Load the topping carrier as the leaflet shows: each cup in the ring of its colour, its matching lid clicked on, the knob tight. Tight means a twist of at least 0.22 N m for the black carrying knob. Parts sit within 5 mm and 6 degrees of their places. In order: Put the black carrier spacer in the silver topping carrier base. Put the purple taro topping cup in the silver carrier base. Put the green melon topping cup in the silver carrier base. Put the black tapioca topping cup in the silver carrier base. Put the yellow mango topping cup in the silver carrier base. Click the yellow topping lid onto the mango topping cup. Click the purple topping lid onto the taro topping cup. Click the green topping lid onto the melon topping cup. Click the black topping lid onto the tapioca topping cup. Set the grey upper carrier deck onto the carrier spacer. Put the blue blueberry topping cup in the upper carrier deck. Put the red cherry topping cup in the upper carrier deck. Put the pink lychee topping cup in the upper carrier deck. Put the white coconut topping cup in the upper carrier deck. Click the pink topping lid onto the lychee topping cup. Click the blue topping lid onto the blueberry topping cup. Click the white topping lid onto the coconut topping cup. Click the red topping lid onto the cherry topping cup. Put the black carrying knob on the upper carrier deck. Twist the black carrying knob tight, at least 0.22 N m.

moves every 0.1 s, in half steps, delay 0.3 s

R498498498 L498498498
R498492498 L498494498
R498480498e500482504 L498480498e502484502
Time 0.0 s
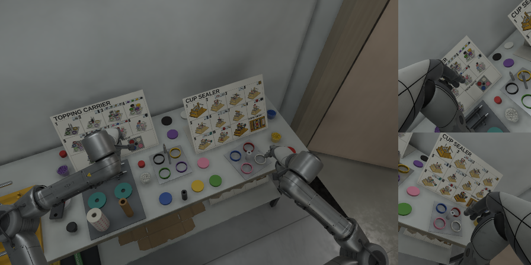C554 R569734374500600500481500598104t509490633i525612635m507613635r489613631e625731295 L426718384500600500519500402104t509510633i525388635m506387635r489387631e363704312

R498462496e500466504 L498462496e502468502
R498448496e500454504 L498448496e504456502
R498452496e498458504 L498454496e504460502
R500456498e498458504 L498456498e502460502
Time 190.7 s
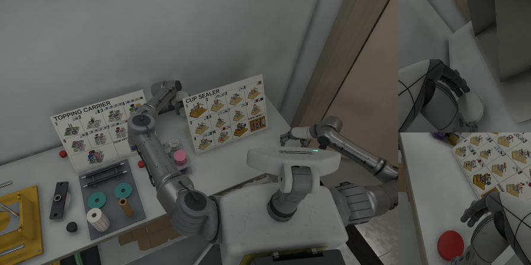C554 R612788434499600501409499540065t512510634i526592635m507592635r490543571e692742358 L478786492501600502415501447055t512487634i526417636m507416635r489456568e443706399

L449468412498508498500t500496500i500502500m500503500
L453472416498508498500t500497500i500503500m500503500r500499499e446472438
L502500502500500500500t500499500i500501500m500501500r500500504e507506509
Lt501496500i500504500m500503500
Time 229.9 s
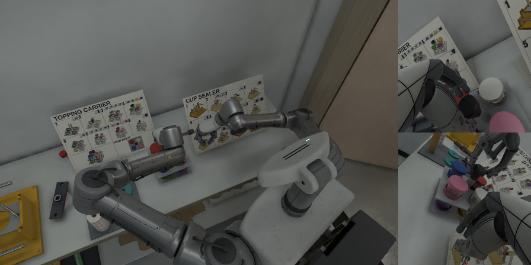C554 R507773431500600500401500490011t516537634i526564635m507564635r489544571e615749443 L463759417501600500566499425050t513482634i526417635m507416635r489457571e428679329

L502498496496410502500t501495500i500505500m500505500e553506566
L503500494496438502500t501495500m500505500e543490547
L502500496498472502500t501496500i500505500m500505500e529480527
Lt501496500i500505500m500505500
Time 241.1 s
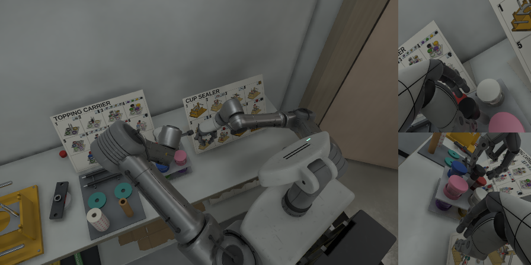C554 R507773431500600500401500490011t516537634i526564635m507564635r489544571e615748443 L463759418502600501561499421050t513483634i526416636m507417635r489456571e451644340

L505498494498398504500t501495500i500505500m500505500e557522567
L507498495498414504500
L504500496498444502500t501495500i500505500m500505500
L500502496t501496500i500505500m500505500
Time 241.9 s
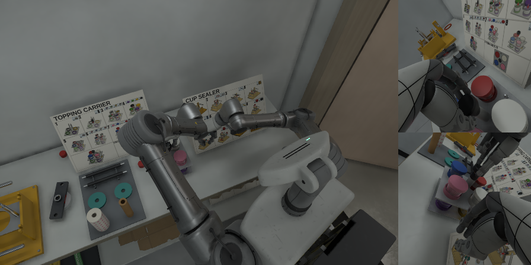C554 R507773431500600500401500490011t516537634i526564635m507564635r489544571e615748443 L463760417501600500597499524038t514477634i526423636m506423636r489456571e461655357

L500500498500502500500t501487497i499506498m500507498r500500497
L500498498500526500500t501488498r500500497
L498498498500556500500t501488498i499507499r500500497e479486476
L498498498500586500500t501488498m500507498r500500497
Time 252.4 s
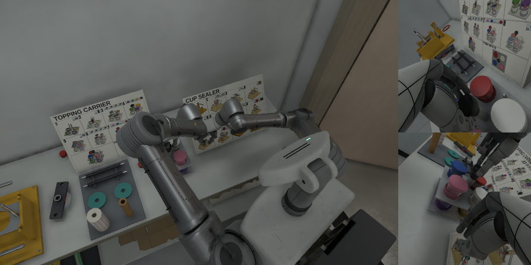C554 R507773431500600499401500490011t516537634i526564635m507564635r489544571e615748443 L463760417501600500597499523040t514477634i525422636m507421635r489457571e460656357

Lt501491498i499504499m500503499r500500499
L500498498500502500500t501484496i499507498m500506498r500500497
L500498498500526500500t502476493i498512496m499511496e495492491
L498498498500558500500t502473492i498515496m499513496r500500497
L498498498500586500500t503472492i498516496m500514496r500500497
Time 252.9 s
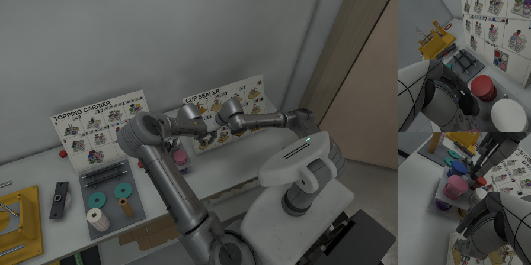C554 R507773431500600500401500490011t516537634i526564635m507564635r489544571e615748443 L463760417501600499597500524037t514476634i526424636m507422635r489457571e460656358

L498498498502604500500t502472492r500500497e442488441
L500498498502612498500t502471491m500512496r500500497
L500498498502614498500t503471491i499514496r500499497e426508421
L500498498502612498500t502471491r500499497
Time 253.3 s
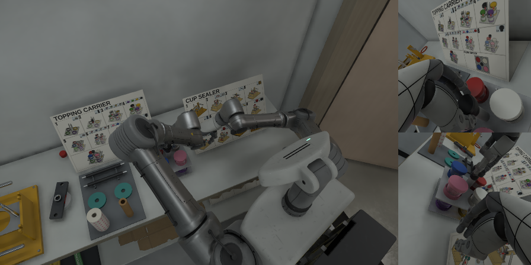C554 R507773431500600499401500490011t516537634i526564635m507564635r489544571e615749443 L463760417500600499598500478034t514475634i525425635m506424635r489456567e456654353

L500498498500614498500t502471491r500499497e421536413
L500498498500614498500t502471491
L500498500502614498500t502471491r500499498
L500498500502614498500t502471491
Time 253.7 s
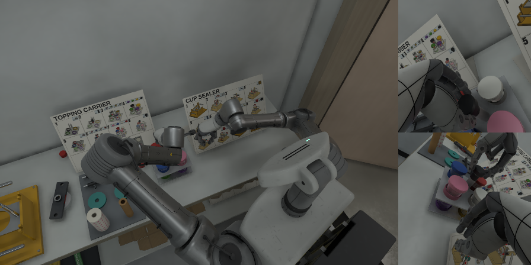C554 R507773431500600500401500490011t516537634i526564635m507564635r489544571e615749443 L463760417499600499551499414034t514475634i526426635m506425635r489456563e442654337

L500498502502614496500t502471491r500498499e527478527
L500498502502614496500t502471491
L502496500500614498500t502470491i498512497m500510497e522524557
L502496502500614500500t502470491e501564550
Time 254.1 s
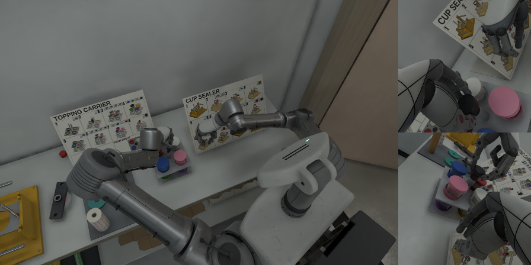C554 R507773431500600500401500490011t516537634i526564635m507564635r489544571e616749443 L463760417498600500471499404034t514476634i526426635m506425635r489454561e435655328

L502498500500614500500t503470491m500509497e492594551
L502498500498614500500t503470491e498610556
L500498500498612500500t502470491e517604568
L500498500498612500500t503470491
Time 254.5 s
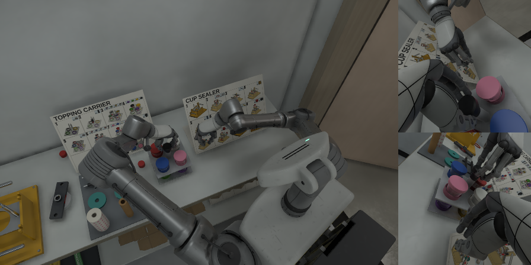C554 R507773431500600500401500490011t516537634i526564635m507564635r489544571e615748443 L463760417499600501409500457034t514476634i526427635m506426635r489453560e439659337

L502498500498612500500t502471491i498514496m500511496
L504498500498604502500t502471491
L504498500498588502500t502475493i498512497m500510497
L504498498500556502500t501489498i499505499m500504499
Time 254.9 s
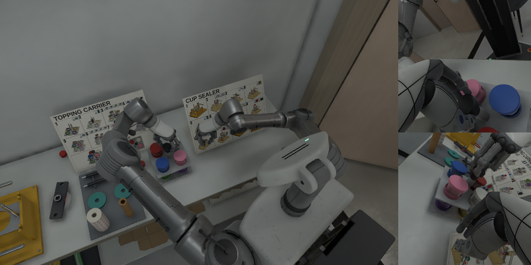C554 R507773431500600500401500490011t516537634i526564635m507564635r489544571e616749443 L462760417500600501407500537034t514475634i526426635m506425635r489453560e442676349

L504496498t500501500i499500500m500499500
L502496498500480500500i500499500
L502498500500442500500i500499500m500499500e474502479
L502498498500412500500t500500499i500499500m500499500
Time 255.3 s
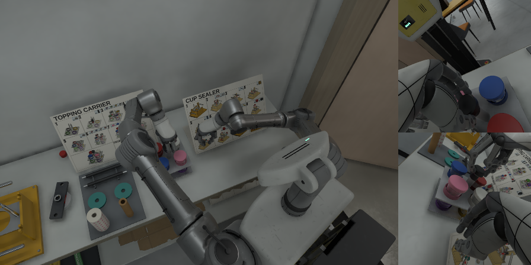C554 R507773431500600500401500490011t516537634i526564635m507564635r489544571e615749443 L462760417501600501438500579035t514476634i527426635m506425635r489453560e452681360

L500498498500396500500t500502500i500498500m500498500
L498496496502388498500t499505500i499494500m500494500r500501502
L500496498502386498500t499506500i499493500m500493500r500502506e439464413
L500496498502386498500t499504500m500495500r500503507
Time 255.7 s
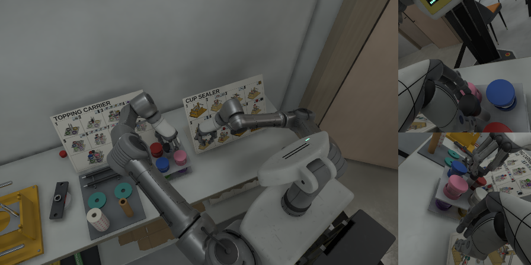C554 R507773431500600499401500490011t516537634i526564635m507564635r489544571e616749443 L463760418499600500410499544039t514478634i527423636m506423635r489453560e447679355

L500498498502386498500t500501500r500502507
L500496498504386498500r500501505
L502496498504386500500r500500504
L502496498504386500500r500500502
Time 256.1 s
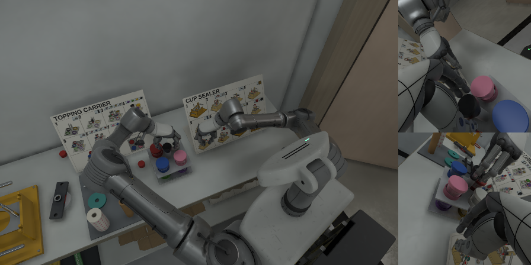C554 R507773431500600499401500490011t516537634i526564635m507564635r489544571e616748443 L463761417499600499407499464051t513483634i526416636m506416635r489456566e435671338

L502496500502386500500
L502496500502386500500
L500496500502386502500e580432557
L496496500502386504500e568462556
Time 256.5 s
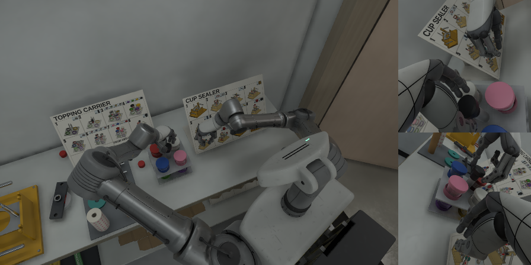C554 R507773431500600500401500490011t516537634i526564635m507564635r489544571e616748443 L463761417500600499463499407051t513483634i526416636m506416635r489456571e434658329

L494498495500386504500e544496553
L497500494500386504500e523528551
L499502492498386504500e524540559
L501502492496386504500
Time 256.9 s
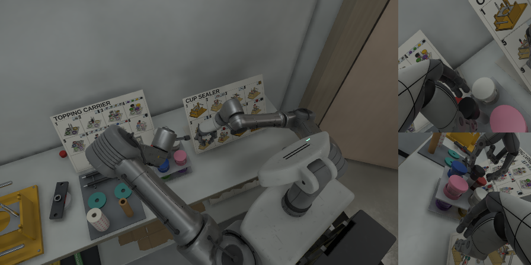C554 R507773431500600499401500490011t516537634i526564635m507564635r489544571e615749443 L463760418502600500543500410051t513483634i526416636m506416635r489456571e448645337

L502498496498386504500t500499500i500502500m500501500
L506498497498398504500t501496500i500505499m500504500
L504498496498414502500t501495500i500506499m500505500e552524556
L502500496498444502500i500505500m500505500
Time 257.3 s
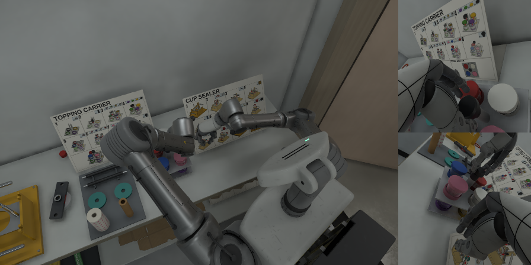C554 R507773431500600500401500490011t516537634i526564635m507564635r489544571e615749443 L462760417502600500596499471051t513483634i526416636m506416635r489456571e453650348

L500500496498476502500t501496500i500504500m500505500
Li500504500m500505500
L500500496t500501500i500505500m500505500
Li500501500m501500500
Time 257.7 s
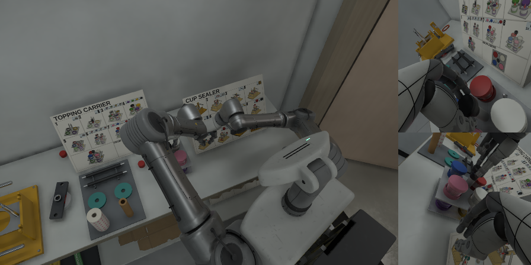C554 R507773431500600500401500490011t516537634i526564635m507564635r489544571e615748443 L463760417501600500597499523040t514478634i526422635m506422635r489456571e463653358

Lt501491499i499503500m500503499
L502500498500502500500t502480496i499508498m500508497r500500497
L502498498500518500500t503471492i498513496m499514495
L500498498500540500500t502473492i498514496r500500497
L498498500500570500500t502473492i498516496m500516495r500500497
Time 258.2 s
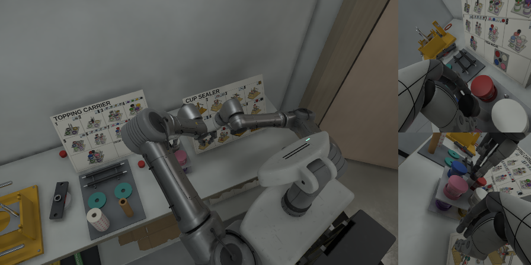C554 R507773431500600500401500490011t516537634i526564635m507564635r489544571e615749443 L463761417500600499597500524038t514478634i526424635m507424635r489456571e464653358

L498498500502594500500t502474492m500515495r500500497e449486450
L500498498502608498500t502473492i499515496r500500497e419506431
L500498500500612498500t502472491i498513496m500513495r500499497
L500498500500612498500t502472492i498514496r500499497
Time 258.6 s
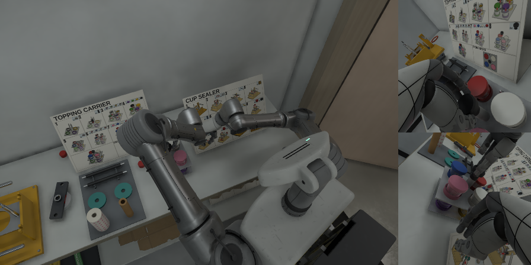C554 R507773431500600499401500490011t516537634i526564635m507564635r489544571e615749443 L463761417500600499600500496034t514475634i525425635m506425635r489456567e460652355

L502498498502610498500t502471492r500499497
L502498498502610498500t502471492i499513497
L502498498502612498500t502471492r500499498e460514443
L502498500500612496500t502471492
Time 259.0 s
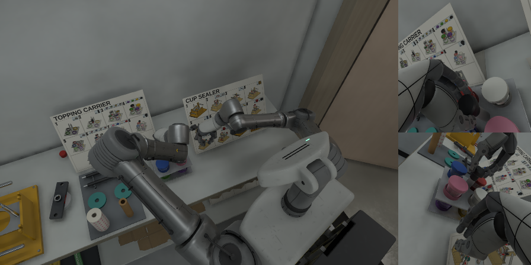C554 R507773431500600500401500490011t516537634i526564635m507564635r489544571e616748443 L463761417499600498567499425034t514476634i525426635m506426635r489455563e444653340

L502498500500610496500t502471492r499499499
L502498500502610498500t501471492
L502498500502610498500t502471491m500512496e519516546
L504498500500612498500t501471491r500499500e508546551
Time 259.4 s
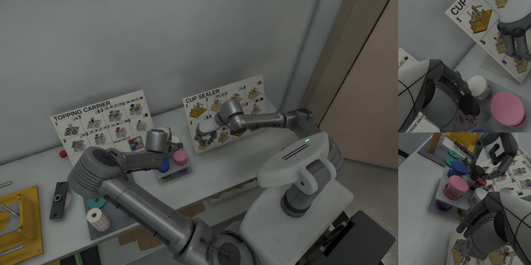C554 R507773431500600500401500490011t516537634i526564635m507564635r489544571e615749443 L463761417498600499492499400034t514476634i526426635m506426635r489454561e436655328

L502498500498610498500t501471491e497576550
L500498498498592500500t502470491e492582539
L500498498498570500500t501470491e498572536
L502498498498554500500t501471492e506556535
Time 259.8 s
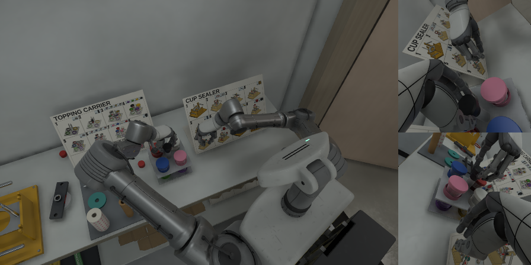C554 R507773431500600500401500490011t516537634i526564635m507564635r489544571e615749443 L463761417499600501422500437034t514477634i526427635m506427635r488454560e438657335

L502496498498546500500t501472492i498514496e508550533
L500498496500488500500t501472492e500496498
L500498496t501472492
Lt501472492
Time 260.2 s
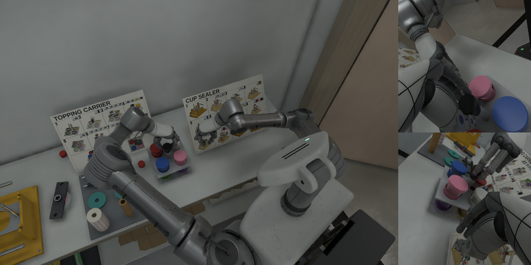C554 R507773431500600500401500490011t516537634i526564635m507564635r489544571e616749443 L462761417500600501401500487034t514476634i526426635m506427635r489453560e437670341

Lt501472492
Lt501472492
L502498496500502500500t501472492
L503498494500516500500t501472492e501522510
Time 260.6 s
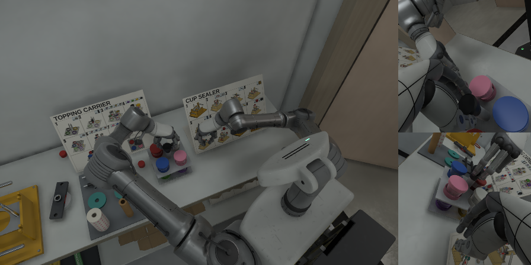C554 R507773431500600500401500490011t516537634i526564635m507564635r489544571e616749443 L462761417499600501402499482034t514476634i527426635m506426635r489453560e437669341

L501498494500528500500t501472492
L501498494500532500500t501472492
L501498494500530500500t500472492i498515496
L501498494500518500500t500472492
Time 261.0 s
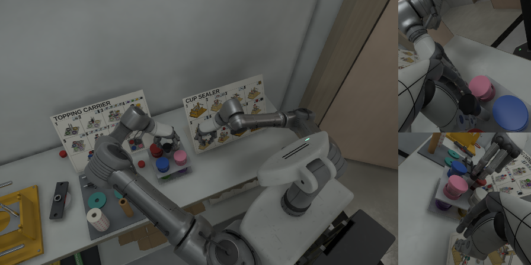C554 R507773431500600499401500490011t516537634i526564635m507564635r489544571e616749443 L462761417499600501401499488034t514476634i526426635m506427635r489453560e437670341

Lt500472492
Lt500472492
Lt500472492
Lt500482496i499509498m501508498
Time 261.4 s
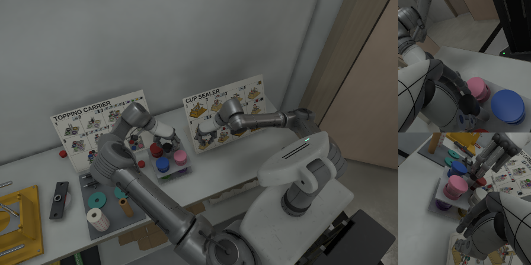C554 R507773431500600500401500490011t516537634i526564635m507564635r489544571e615749443 L462761417500600501400500506033t514475634i526426635m505426635r489453560e439673344

L500496496t500496499i500502499m500502499
Lt500501500i500499500m500499500
L500494498
L500494498i500499500
Lt500500499i500499500m500499500
L500492498t500503500i500496500m500497500
L502484498t499506500i500493500m500492500r500502504
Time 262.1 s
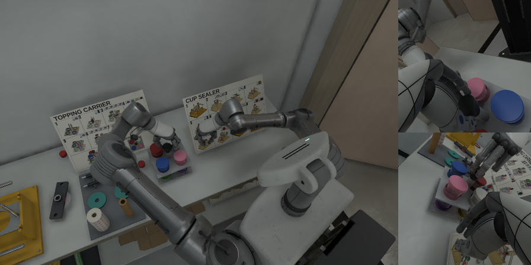C554 R507773431500600500401500490011t516537634i526564635m507564635r489544571e616749443 L462760417500600501400500507038t514478634i526424635m505424635r489453560e439673345

L500470496t499509500i500490500m501490500r500503507
L497454490i500491500m501490500r501503507
L494440483r500501506
L487434470r500500504
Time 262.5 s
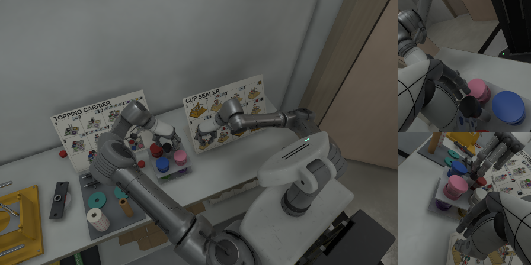C554 R507773431500600500401500490011t516537634i526564635m507564635r489544571e615749443 L463758417500600501400499507047t513481634i526419635m505419635r489454562e439672344

L479434457r500500503
L470442446
L466456442
L466470444
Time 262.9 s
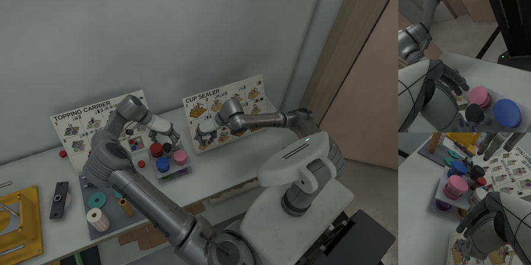C554 R507773431500600499401500490011t516537634i526564635m507564635r489544571e616749443 L460746413499600502400499507060t512487633i526412635m506411635r489456570e438665340

L471480455
L481490468
L490496481e491508489
Le494512499
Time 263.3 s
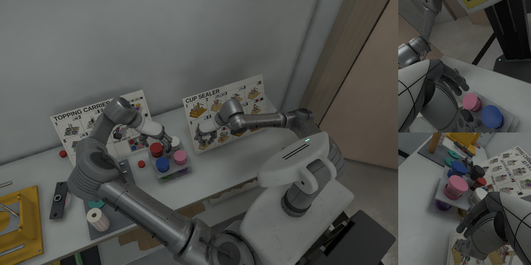C554 R507773431500600499401500490011t516537634i526564635m507564635r489544571e616749443 L453738402499600502400499507060t512487633i526412635m506411635r489456571e434658328

hold
hold
hold
hold
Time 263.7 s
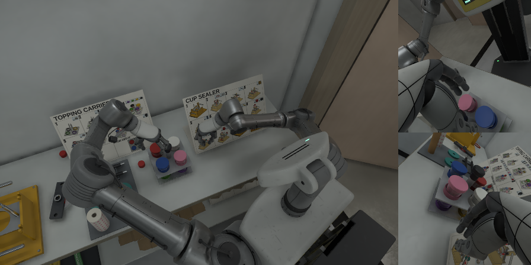C554 R507773431500600500401500490011t516537634i526564635m507564635r489544571e615749443 L451737399500600501400500507060t512487633i526412635m506411635r489456571e432658323

L502498498
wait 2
R507494493t500499500i500501500m500501500
R515488488t499496500i500504500m500504500
R524478481t499492500i500508500m500508500
R529472477t498490500i500510500m500510500
R533468473t498489499i500511500m500511500
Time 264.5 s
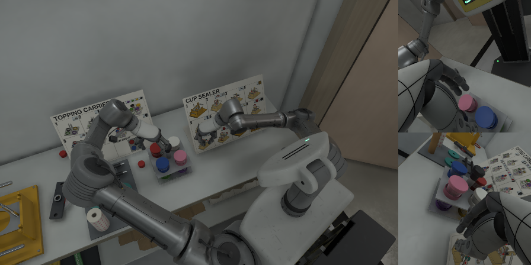C554 R508773431500600500401500490011t516537634i526564635m507564635r489544571e616749443 L452737399500600501400500507060t512487633i526412635m506411635r489456571e432658324

R533470473t498489499i500511500m500511500
R528476479t498489499i500511500m500511500
R518484484t498489500i500511500m500511500
R509492491
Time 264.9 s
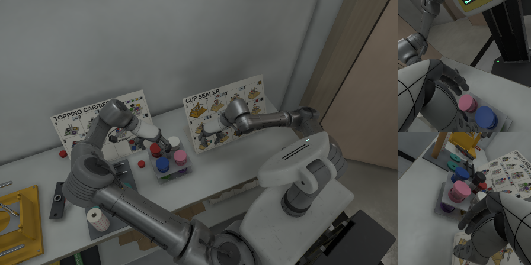C554 R513768426500600500400500490031t515527634i526575635m507574635r489544571e620746444 L452737399500600501400500507060t512487633i526412635m506411635r489456571e432658324

hold
hold
hold
hold
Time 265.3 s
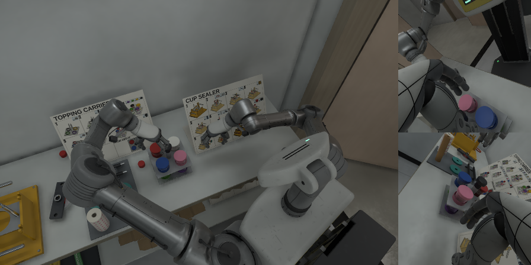C554 R517764423500600500401500490057t513514634i526588635m507588635r489544571e623745444 L452737399500600501400500507060t512487633i526412635m506411635r489456571e432658324

hold
R500498496
hold
hold
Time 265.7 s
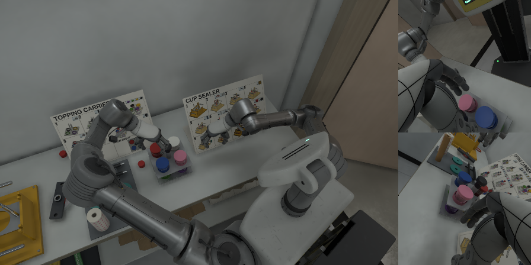C554 R517764423500600500401500490060t512513634i526589635m507589635r489544571e623745444 L452737399500600501400500507060t512487633i526412635m506411635r489456571e432658324

hold
hold
hold
hold
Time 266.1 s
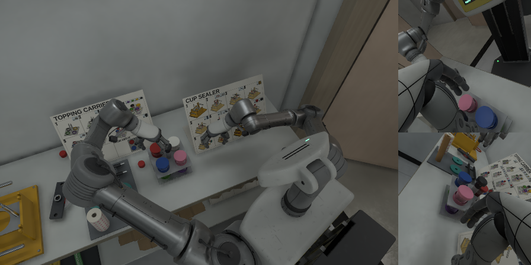C554 R517764423500600500401500490060t512513634i526589635m507589635r489544571e623745444 L452737399500600501400500507060t512487633i526412635m506411635r489456571e432658324

done
